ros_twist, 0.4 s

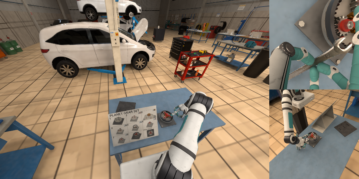R 494 -411 56, 2 44 -90, 99 -11 -3, 11, tips 0 -13 132, 101 -33 138, 7 11 132, -8 11 132, -102 -34 138. Base. Camera 26 164 883, 76 -18 -63, -23 -97 0

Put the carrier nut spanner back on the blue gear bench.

twist: {linear: {x: -0.001, y: -0.003, z: 0.013}, angular: {x: 0.00, y: 0.00, z: 0.00}}
gripper: {position: 0.000}
thumb: {thumb_x: 0.000, thumb_y: 0.000, thumb_z: 0.000}
index: {index_x: -0.002, index_y: 0.002, index_z: 0.001}
middle: {middle_x: 0.000, middle_y: 0.000, middle_z: 0.000}
ring: {ring_x: 0.000, ring_y: 0.000, ring_z: 0.000}
little: {little_x: 0.000, little_y: 0.000, little_z: 0.000}
cmd_vel: {linear: {x: 0.000, y: 0.000}, angular: {z: 0.000}}
